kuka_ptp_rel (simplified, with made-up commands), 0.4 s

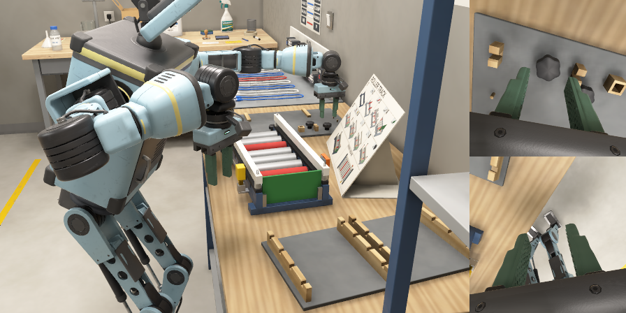R joints 135 72 -95 126 -74 100 80, 368 -330 222, 0 0 -100, -42 -91 0, 41. L joints 102 54 -78 50 83 -89 -71, 574 555 76, 0 0 -100, -91 -41 0, 41. Torso joints 446. Base. Camera 616 -1236 682, -21 89 -41, 98 22 -2

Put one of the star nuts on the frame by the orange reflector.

L: PTP_REL {A1 -1.57, A2 -0.34, A3 0.21, A4 -0.63, A5 -0.05, A6 1.50, A7 -0.32}
